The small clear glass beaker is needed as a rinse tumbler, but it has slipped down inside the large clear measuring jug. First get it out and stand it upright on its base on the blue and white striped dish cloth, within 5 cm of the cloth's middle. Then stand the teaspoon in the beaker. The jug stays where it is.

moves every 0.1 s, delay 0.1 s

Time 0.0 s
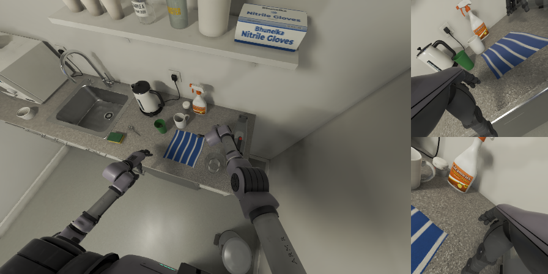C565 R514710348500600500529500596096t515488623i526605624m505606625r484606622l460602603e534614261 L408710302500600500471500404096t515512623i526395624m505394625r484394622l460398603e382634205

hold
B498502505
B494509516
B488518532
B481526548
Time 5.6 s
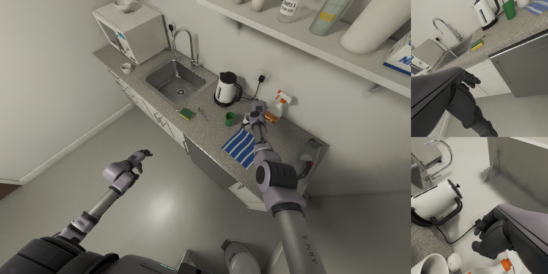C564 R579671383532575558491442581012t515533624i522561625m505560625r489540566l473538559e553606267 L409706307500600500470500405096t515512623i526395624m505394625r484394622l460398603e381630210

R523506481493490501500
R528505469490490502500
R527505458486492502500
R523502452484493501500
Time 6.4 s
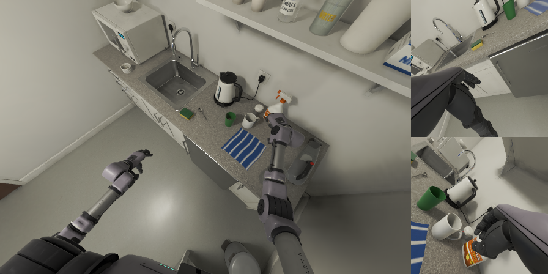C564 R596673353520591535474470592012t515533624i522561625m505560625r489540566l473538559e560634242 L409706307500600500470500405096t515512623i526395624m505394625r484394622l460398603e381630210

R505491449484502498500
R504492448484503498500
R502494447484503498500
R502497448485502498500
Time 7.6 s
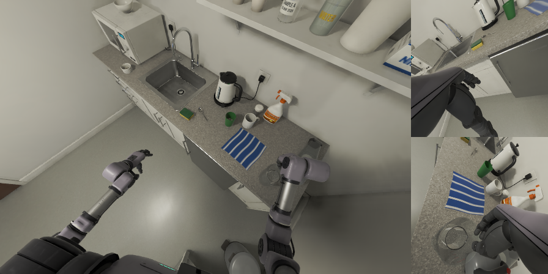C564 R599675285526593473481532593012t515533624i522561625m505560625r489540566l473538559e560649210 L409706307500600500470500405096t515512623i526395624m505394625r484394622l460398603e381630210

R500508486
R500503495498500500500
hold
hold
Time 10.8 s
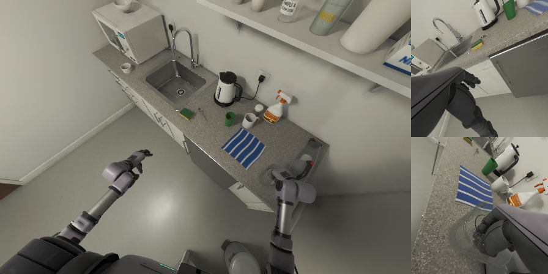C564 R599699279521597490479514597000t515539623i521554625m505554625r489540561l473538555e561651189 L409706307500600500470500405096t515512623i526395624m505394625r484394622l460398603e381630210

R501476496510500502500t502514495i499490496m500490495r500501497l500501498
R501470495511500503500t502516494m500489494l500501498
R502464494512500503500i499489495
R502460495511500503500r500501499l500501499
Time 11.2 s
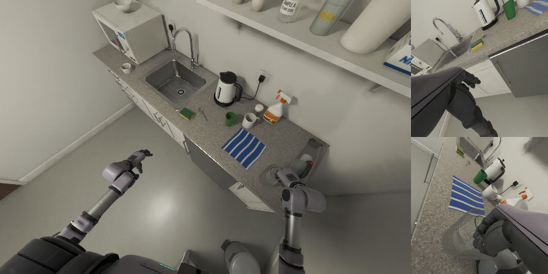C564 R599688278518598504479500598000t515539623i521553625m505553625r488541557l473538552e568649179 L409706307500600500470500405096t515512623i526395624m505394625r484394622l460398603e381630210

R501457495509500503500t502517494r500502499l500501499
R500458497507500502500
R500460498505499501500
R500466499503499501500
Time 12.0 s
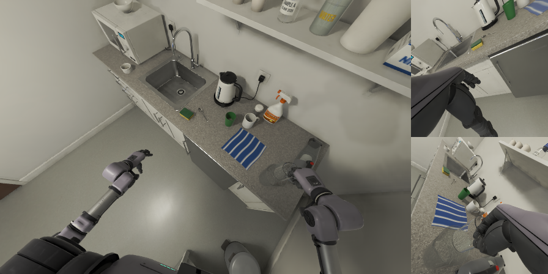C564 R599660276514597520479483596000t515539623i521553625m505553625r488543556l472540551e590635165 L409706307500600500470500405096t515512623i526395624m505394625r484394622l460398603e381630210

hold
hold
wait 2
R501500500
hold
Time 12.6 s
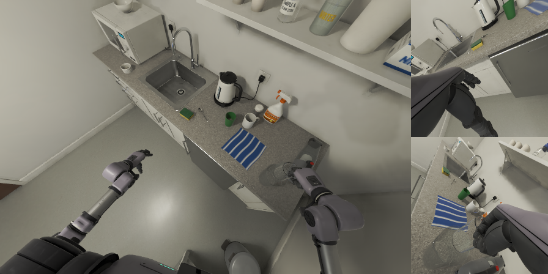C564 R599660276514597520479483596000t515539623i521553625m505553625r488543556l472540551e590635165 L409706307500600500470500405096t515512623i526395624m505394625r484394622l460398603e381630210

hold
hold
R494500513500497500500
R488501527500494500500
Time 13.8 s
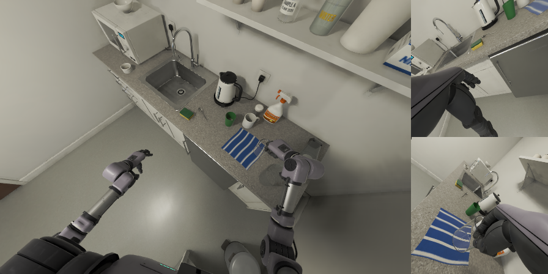C564 R582671313506597523450483585000t515539623i521553625m505553625r488543556l472540551e562649210 L409706307500600500470500405096t515512623i526395624m505394625r484394622l460398603e381630210

R483541535500490499500
R483540534500490500500
R487538527501492500500
R492538518501495500500
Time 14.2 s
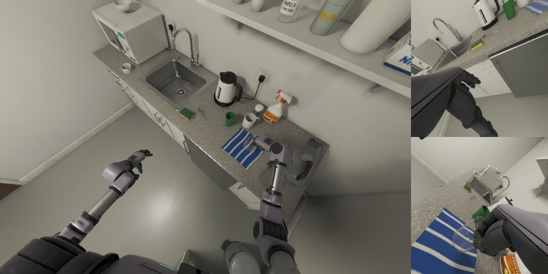C564 R575687328503597524438483576000t515539623i521553625m505553625r488543556l472540551e556645225 L409706307500600500470500405096t515512623i526395624m505394625r484394622l460398603e381630210

R497535509
R500529504
R501521500
R501514499
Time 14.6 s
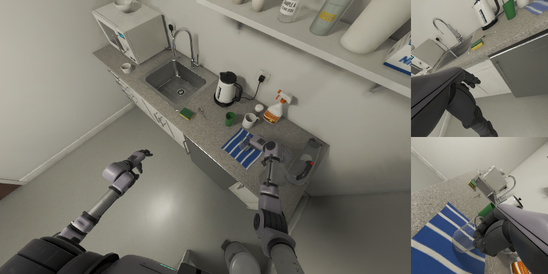C564 R573701332502597525435482574000t515539623i521553625m505553625r488543556l472540551e557641232 L409706307500600500470500405096t515512623i526395624m505394625r484394622l460398603e381630210

R501508499
hold
hold
hold
Rt501508497i500495498m500494497
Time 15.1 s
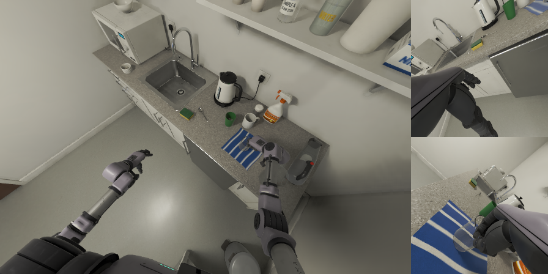C564 R573703332502597525436482574000t515539623i521553625m505553625r488543556l472540551e557641232 L409706307500600500470500405096t515512623i526395624m505394625r484394622l460398603e381630210

Rt500499500i500499500m500499500
Ri500501500m500501500
hold
Rt500499500i500501500m500501500
Ri500501500m500501500
Rt500496500i500505500m500505500
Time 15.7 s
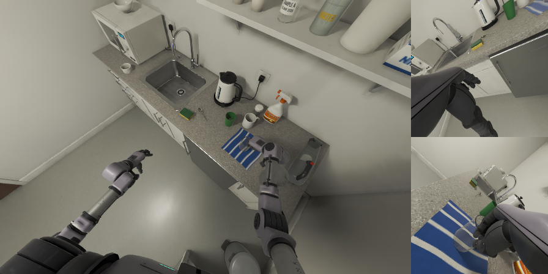C564 R573703331502597525436482574003t515537624i521555625m505555626r488543556l472540551e557641232 L409706307500600500470500405096t515512623i526395624m505394625r484394622l460398603e381630210

Rt500496500
Rt500498500i500503500m500503500
Rt500499500i500503500m500503500r500498504l500499503
R500496500t500497501i500504500m500504500r500497506l500499504
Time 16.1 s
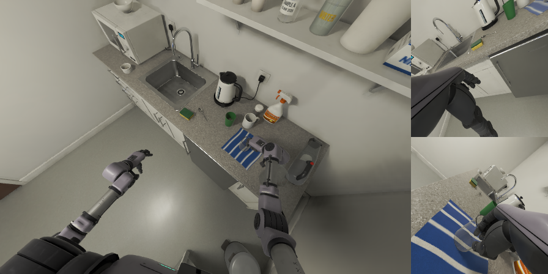C564 R573704331502597525436482575011t515533624i522559625m505559625r488543556l472540551e557641232 L409706307500600500470500405096t515512623i526395624m505394625r484394622l460398603e381630210

R500488500i500505500m500505500r500498508l500499505
R500479500t500497501l500499505
R500473500r500500504l500499504
R500473500l500499503
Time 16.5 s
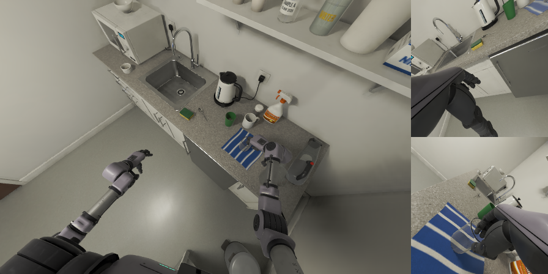C564 R573697331502597525436482575018t514530625i522564625m505564625r489540564l473538557e557642231 L409706307500600500470500405096t515512623i526395624m505394625r484394622l460398603e381630210

R500476500r500500502
R500483500
R500492501t501499500
hold
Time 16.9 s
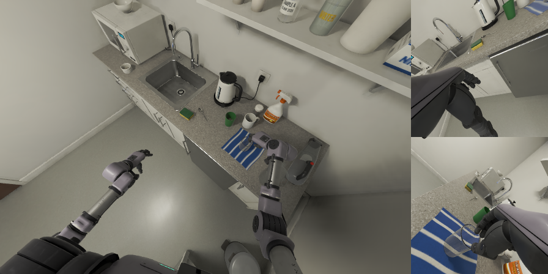C564 R573689331502597525436482575019t514530625i522564625m505564625r489540566l473537559e556643230 L409706307500600500470500405096t515512623i526395624m505394625r484394622l460398603e381630210

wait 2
Rt500499500i500502501m500499499
Rt499491502i501512503m500492494
Rt499476502i502526503m500481477
Rt500465499i503534499m500480461
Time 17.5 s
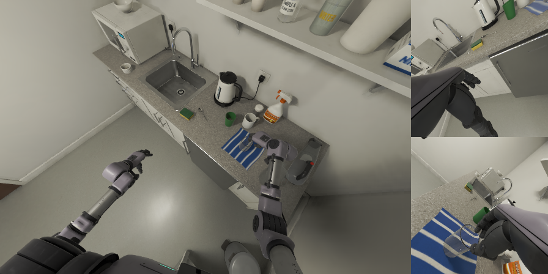C564 R573689331502597525436482575026t515525626i523571628m505560622r489540566l473537559e556642231 L409706307500600500470500405096t515512623i526395624m505394625r484394622l460398603e381630210

Rt501467496i503528496m500488458
Rm500497475
Rm500499490
Rm500501496
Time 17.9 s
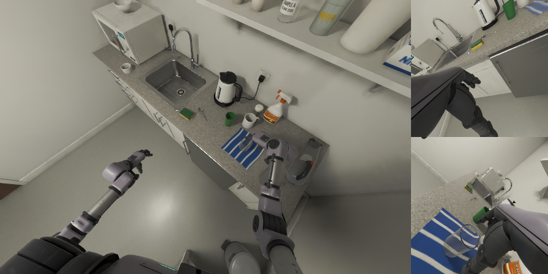C564 R573689331502597525436482575067t515489623i525600626m505543578r489540566l473537559e556642231 L409706307500600500470500405096t515512623i526395624m505394625r484394622l460398603e381630210

hold
Rm500501497
B501501500
B503505501
R500500500 B506512503
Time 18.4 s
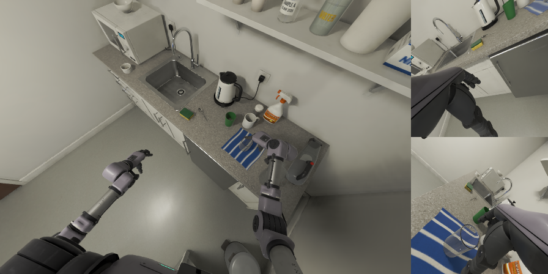C564 R573689331502597525436482575069t515487623i525601626m505544574r489540566l473537559e556642231 L409706307500600500470500405096t515512623i526395624m505394625r484394622l460398603e381630210

B510521505
B514530507
B518536509
B521543511
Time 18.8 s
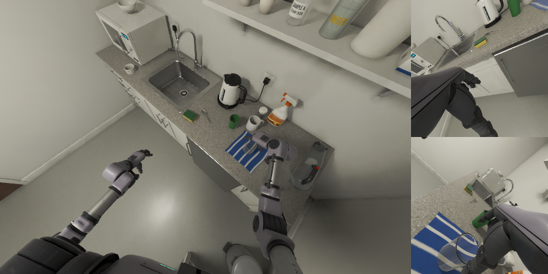C565 R568689331502597525435482574069t515487623i525601626m505543574r489540566l473537559e552643230 L405706304500600500471500404096t515512623i526395624m505394625r484394622l460398603e378630207

B524549512
B525553513
B528558515
B530562516
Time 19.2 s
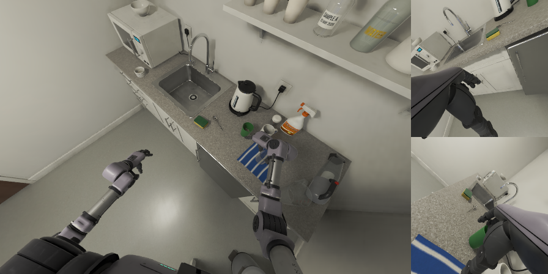C565 R573690338502597525434482573069t515487623i525601626m505543574r489540566l473537559e558644237 L409707311500600500472500404096t515512623i526395624m505394625r484394622l460398603e383632213

B531565516
B531566516
B531567516
B531565516
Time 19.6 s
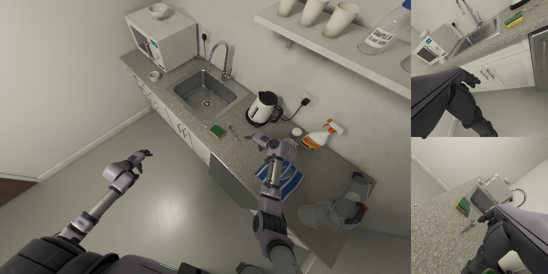C564 R568689337502597525433483573069t515487623i525601626m505543574r489540566l473537559e553643236 L405706308500600500473500404096t515512623i526395624m505394625r484394622l460398603e379630210

B530563516
B530561516
B527557514
B526553513
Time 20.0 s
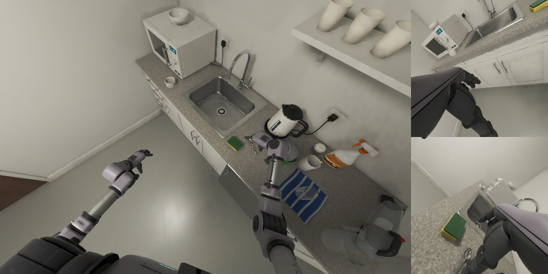C565 R572690333502597525434482573069t515487623i525601626m505543574r489540566l473537559e557644232 L409707306500600500472500404096t515512623i526395624m505394625r484394622l460398603e383631208

B523548512
B520542510
B517535509
B514528507
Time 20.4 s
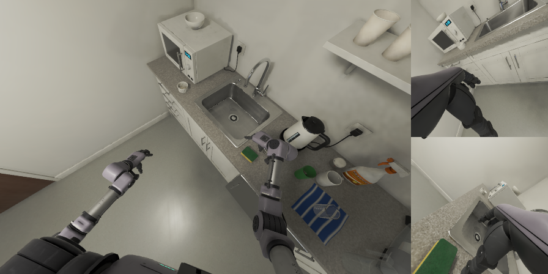C564 R569692332502597525436482575069t515487623i525601626m505543574r489540566l473537559e552646231 L405709307500600500470500405096t515512623i526395624m505394625r484394622l460398603e377634210

B510521505
B506513503
B503505502
hold
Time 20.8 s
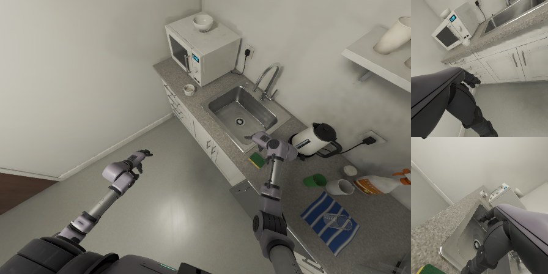C564 R570687330502597525435482574070t515487623i525601626m505543574r489540566l473537559e555641228 L406704303500600500471500404096t515512623i526395624m505394625r484394622l460398603e380628205

hold
hold
hold
hold
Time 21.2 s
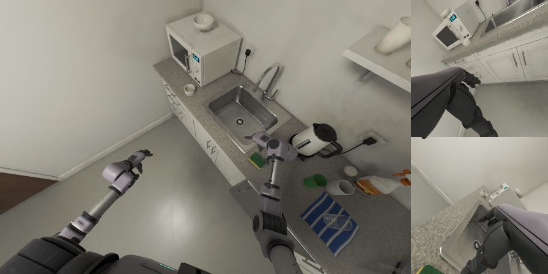C564 R570687329502597525435482574070t515487623i525601626m505543574r489540566l473537559e555641228 L407704302500600500471500404096t515512623i526395624m505394625r484394622l460398603e380628205

hold
hold
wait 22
R504494497500505501500t500507502i500499500
R509488494499510501500t500511502i500496500
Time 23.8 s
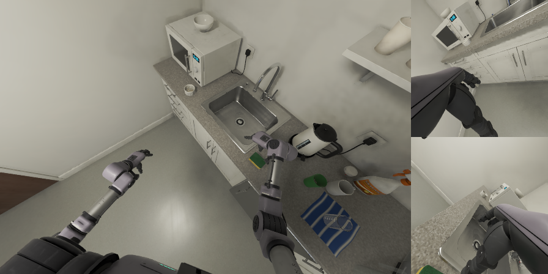C564 R572690336502597525436482575070t515488623i526602625m505543574r489540566l473537559e556644235 L408707310500600500471500404096t515512623i526395624m505394625r484394622l460398603e381632213

R513484490499515502500t499514502i499494500
R515481489499518502500t500512498i500494499
R516484488498519503500t500511493i500495498
R517488489498519503500t500510489i499494497
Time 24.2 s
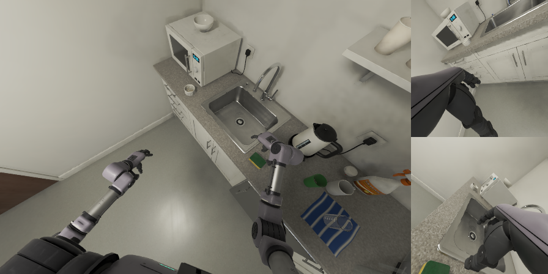C564 R578683331505597523455482587050t515503624i525593626m505543574r489540566l473537559e555647229 L408707310500600500471500404096t515512623i526395624m505394625r484394622l460398603e381632213

R517492489498520502500t500510487i499493494
R516496488499520502500t500510490i499491490
R516499488499519502500t500510494i499490487
R517500488498519502500t500510497i499490489
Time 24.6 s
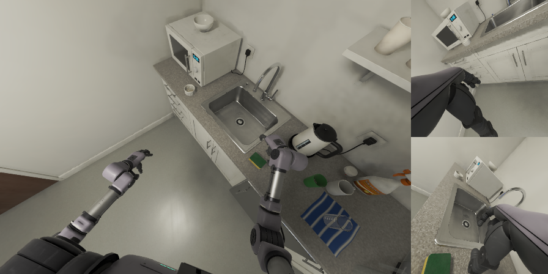C564 R585680326506598519482482597031t515516610i524582618m505543574r489540566l473537559e553649224 L408707310500600500471500404096t515512623i526395624m505394625r484394622l460398603e381632213

R517500489498519502500t500507499i499490494
R516500489499520502500t500505500i499490498
R516500488499520502500i499490500
R516501488498519502500t500501500i500495500
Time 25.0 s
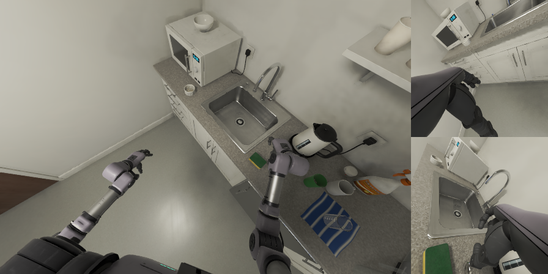C564 R592680321508599515511485598016t515525609i523570610m505543574r489540566l473537559e552651220 L408707310500600500471500404096t515512623i526395624m505394625r484394622l460398603e381632213

R517500489498519502500i500495500
R518500489498520502500
R517500488498520503500t500502500i500498500
R517500488498519503500t500503500
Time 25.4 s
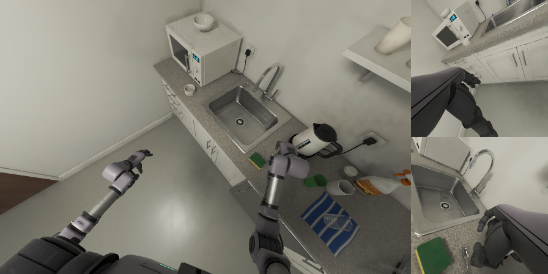C564 R599680316507599510538488591013t516526608i522564610m505543574r489540566l473537559e552651218 L408707310500600500471500404096t515512623i526395624m505394625r484394622l460398603e381632213

R517500488498519502500t500501499i500498499
R517500488498520502500t501504498i500495498m500500498r500500498l500501499
R517501489498520502500t500501500i500501500m500500501r500499500l500500501
R517503489498519502500t500501501i500502501m500500501r500500501l500500501
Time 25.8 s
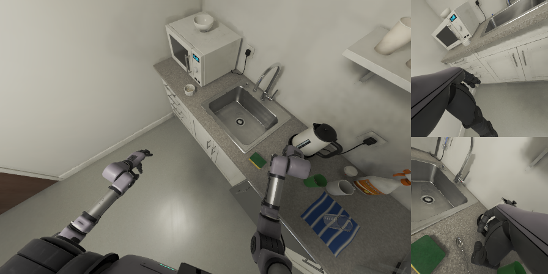C564 R606681311505600506563492577008t516529607i522561608m505543573r489540565l473538559e553651218 L408707310500600500471500404096t515512623i526395624m505394625r484394622l460398603e381632213

R517510489499519502500m500500501r500500501l500500501
R517520488499519502500
R516534489498518502500
R515545490498517502500
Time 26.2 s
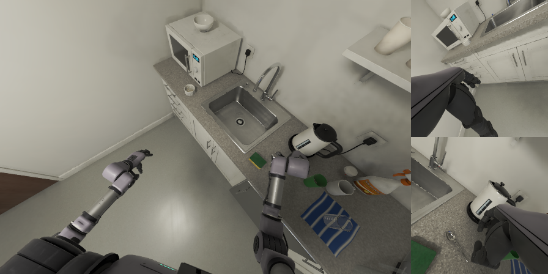C564 R613687306503600503582496557009t516529609i522564610m505543574r489540566l473538560e556651218 L408707310500600500471500404096t515512623i526395624m505394625r484394622l460398603e381632213

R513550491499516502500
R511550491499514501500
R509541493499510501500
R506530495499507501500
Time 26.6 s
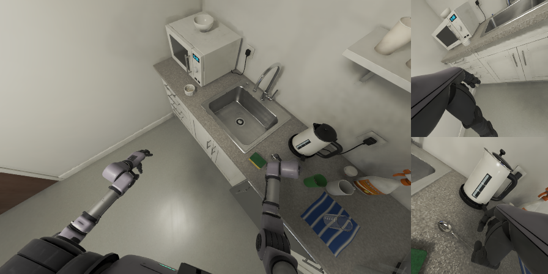C564 R619707302500600500593500538009t516529609i522564610m505543574r489540566l473538560e558650220 L408707310500600500471500404096t515512623i526395624m505394625r484394622l460398603e381632213

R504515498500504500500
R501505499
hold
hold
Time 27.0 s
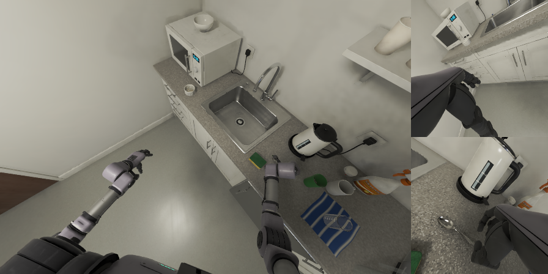C564 R620713301500600500594500533009t516529609i522564610m505543574r489540566l473538560e559649222 L408707310500600500471500404096t515512623i526395624m505394625r484394622l460398603e381632213

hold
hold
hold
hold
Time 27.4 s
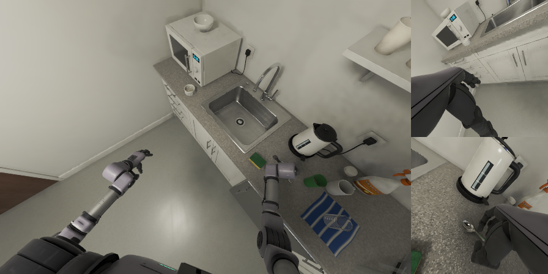C564 R620713301500600500594500533009t516529609i522564610m505543574r489540566l473538560e559649222 L408707310500600500471500404096t515512623i526395624m505394625r484394622l460398603e381632213

R503510499500501500500
R506520499
R507524499500502500500
R506522499
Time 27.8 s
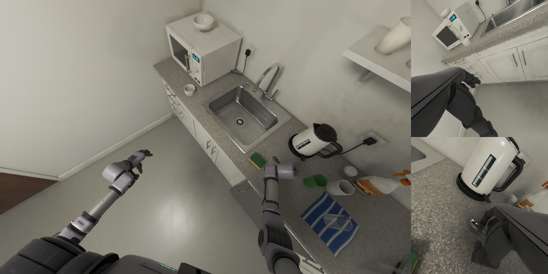C564 R622718301500600500595500532009t516529609i522564610m505543574r489540566l473538560e560649223 L408707310500600500471500404096t515512623i526395624m505394625r484394622l460398603e381632213

R504519499
R501514499
R500511500
R499510500
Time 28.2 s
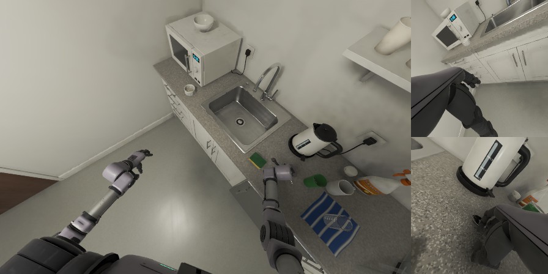C564 R623725300500600500595500531009t516529609i522564610m505543574r489540566l473538560e562647226 L408707310500600500471500404096t515512623i526395624m505394625r484394622l460398603e381632213

R500507500
hold
Rt500505500i500498501
Rt500506500i500497501
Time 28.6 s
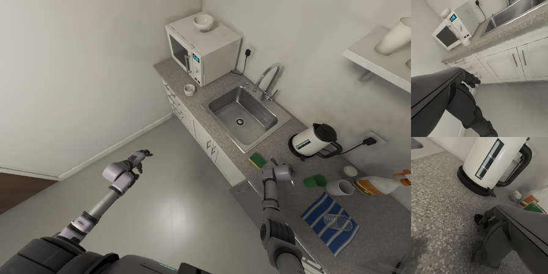C564 R623726301501600501595499531008t516529608i522562608m505543574r489540566l473538560e562646228 L408708310500600500471500404096t515512623i526395624m505394625r484394622l460398603e381632213

Ri500497501
Ri500497501
Rt500502501i500496501
hold
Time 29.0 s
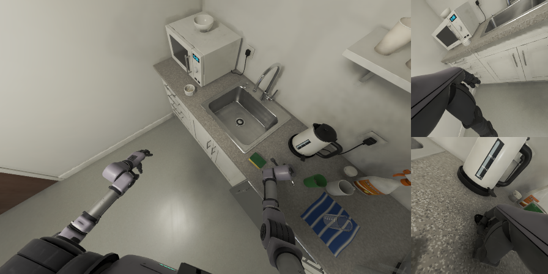C564 R623727301501600501595499531001t516535608i522557609m505543574r489540566l473538560e562646228 L408707310500600500471500404096t515512623i526395624m505394625r484394622l460398603e381632213

Rt500502501i500496501
Rt500503500i500495500
Rt500503500
Rt500504500i500496500
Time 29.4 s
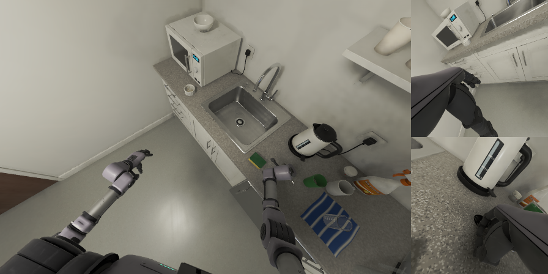C564 R623726301501600501595499531000t516537608i521553610m505543574r489540566l473538560e562646228 L408707310500600500471500404096t515512623i526395624m505394625r484394622l460398603e381632213

hold
Rt500503500
Rt500503500
Rt500501500
Rt500501499i500497499m500500499r500500499l500500499
Rt501504498i500495497m500500497r500500497l500500497
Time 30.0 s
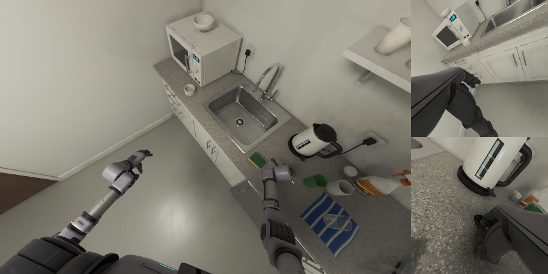C564 R623726301501600501595499531000t516540608i521551609m505543574r489540566l473538560e562646228 L408707310500600500471500404096t515512623i526395624m505394625r484394622l460398603e381632213

hold
R498501497m500500497r500500497
R498497498m500500497r500500497l500500498
R499492499m500500497l500500498
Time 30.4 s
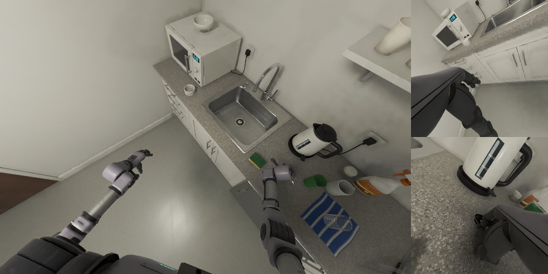C564 R623727301500600501595499531000t516540608i521550609m505543571r489540563l473538557e562646228 L408707310500600500471500404096t515512623i526395624m505394625r484394622l460398603e381632213

R500488500m500500497r500500497l500500498
R500487500m500500497r500500497l500500498
R500486500m500500497l500501498
R501480498499500500500m500500497r500501497l500501498
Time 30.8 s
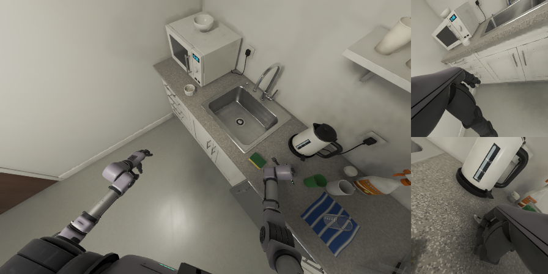C564 R623722301500600501595500531000t516540608i521550609m505543567r489540560l473538555e561647225 L408707310500600500471500404096t515512623i526395624m505394625r484394622l460398603e381632213

R502472496498500499500m500500497l500501498
R504465488497500496500m500501498l500501498
R508462478494500494500m500501498r500501499
R512461471492499492500m500501499r500502499l500501499
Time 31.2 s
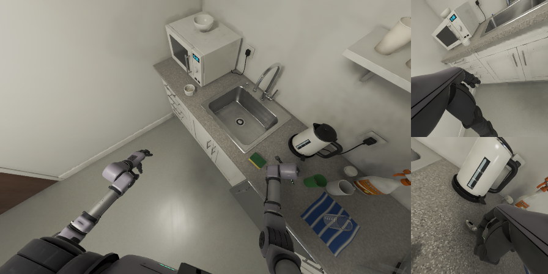C564 R624711298503600498595498531000t516540608i521550609m505544564r488541557l473539552e561649220 L408707310500600500471500404096t515512623i526395624m505394625r484394622l460398603e381632213

R515460468491499491500m500501499l500501499
R517460466490500490500
R519462466489500490500
R522465466489500491500
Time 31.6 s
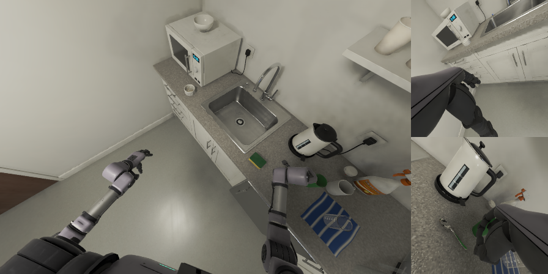C564 R630695285515598487594490533000t516540608i521550609m505545563r488543556l472540551e562652210 L408707310500600500471500404096t515512623i526395624m505394625r484394622l460398603e381632213

R524467465489499491500
R526468464489499490500
R528471463488500490500
R530476464488500490500
